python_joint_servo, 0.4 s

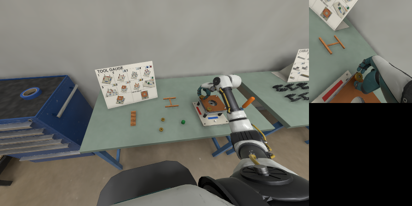R joints 26 44 83 53 -75 -19, 529 -479 964, 1 0 -100, 97 25 0, 31, tips 15 24 124, 24 69 125, 6 70 126, -10 40 66, -21 39 59. Torso joints 402. Base. Head -12 48. Camera 73 -22 1502, 65 -14 -75, -21 -98 0
arm.servo_j([0.446, 0.760, 1.457, 0.930, -1.303, -0.332])
arm.gripper.move(0.031)
arm.move_thumb(0.015, 0.024, 0.124)
arm.move_index(0.024, 0.069, 0.125)
arm.move_middle(0.006, 0.070, 0.126)
arm.move_ring(-0.010, 0.040, 0.066)
arm.move_little(-0.021, 0.039, 0.059)
torso.move(0.402)
base.move(0.000, 0.000, 0.000)
head.move(-0.210, 0.838)

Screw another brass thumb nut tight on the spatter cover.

arm.servo_j([0.450, 0.759, 1.449, 0.927, -1.307, -0.331])
arm.gripper.move(0.028)
arm.move_thumb(0.015, 0.026, 0.124)
arm.move_index(0.024, 0.067, 0.125)
arm.move_middle(0.006, 0.067, 0.125)
arm.move_little(-0.021, 0.039, 0.058)
